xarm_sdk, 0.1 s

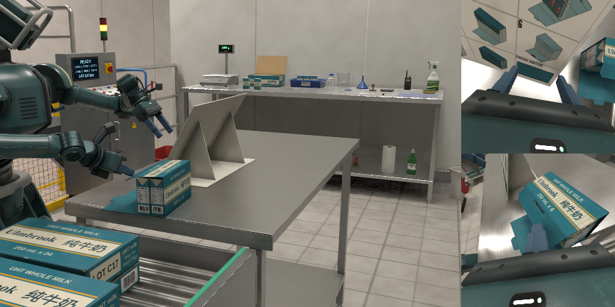R 482 -184 111, 42 76 -50, 88 -48 0, 0. L 487 169 158, 63 -11 -77, -17 -99 0, 78. Base. Camera 945 -1456 471, -13 96 -23, 99 14 0
right.set_servo_cartesian([482.3, -184.1, 110.6, 179.7, -60.1, 61.5])
right.set_gripper_position(0)
left.set_servo_cartesian([487.1, 169.1, 158.2, -179.7, -39.8, -10.0])
left.set_gripper_position(602)
base.move(0.0, 0.0, 0.0)

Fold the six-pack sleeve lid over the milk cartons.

right.set_servo_cartesian([487.1, -184.2, 103.7, 180.5, -59.8, 58.8])
right.set_gripper_position(6)
left.set_servo_cartesian([487.9, 169.1, 157.7, -179.8, -39.8, -9.9])
